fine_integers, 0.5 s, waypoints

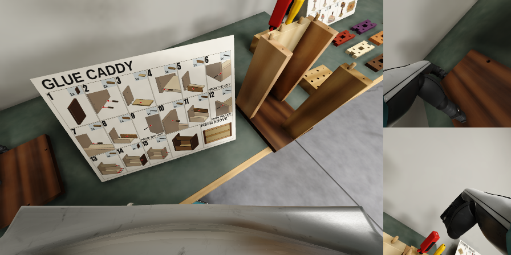R 581 -299 1182, 58 27 -77, 70 32 64, 0, tips 21 44 80, 18 46 124, 6 44 74. L 279 549 827, -16 -9 -98, -86 -48 19, 96, tips 15 12 123, 21 -98 126, 4 -107 126. Base. Head 0 62. Camera 150 0 1299, 47 0 -88, 0 -100 0
58100,-29914,118160,14268,22325,8140,0,2126,4417,8013,1781,4564,12374,588,4383,7445,27913,54863,82749,25667,-15136,-1473,9600,1508,1224,12293,2082,-9775,12588,392,-10663,12559,0,0,0,2,10838

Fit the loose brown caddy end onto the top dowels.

58074,-29916,118173,14268,22323,8138,0,2129,4464,7993,1750,4775,12416,587,4383,7435,26929,54636,82692,25819,-14662,-1452,9600,1496,1223,12277,2100,-9379,12686,395,-10675,12559,-2,0,0,12,10828
